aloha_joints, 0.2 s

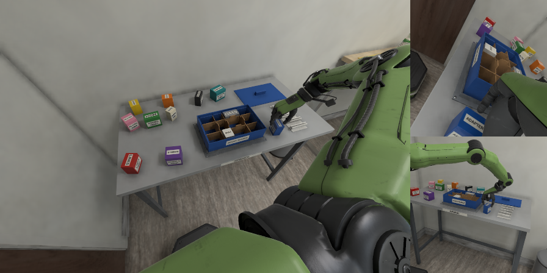R joints -59 114 56 72 53, 401 -542 63, -1 -1 -100, 32 95 -1, 31, tips 15 15 124, 15 78 125, 6 44 74, -10 40 66. Torso joints 638. Base. Head -25 52. Camera 118 -32 566, 56 -26 -79, -42 -91 0
[-1.026, 1.997, 0.984, 1.257, 0.919, 0.32, 0.015, 0.015, 0.124, 0.015, 0.078, 0.125, 0.006, 0.044, 0.074, -0.010, 0.040, 0.066, 0.638, 0.000, 0.000, 0.000, -0.438, 0.909]

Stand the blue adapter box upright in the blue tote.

[-1.027, 1.996, 0.984, 1.258, 0.919, 0.25, 0.015, 0.020, 0.124, 0.015, 0.073, 0.125, 0.006, 0.044, 0.074, -0.010, 0.040, 0.066, 0.638, 0.000, 0.000, 0.000, -0.437, 0.909]
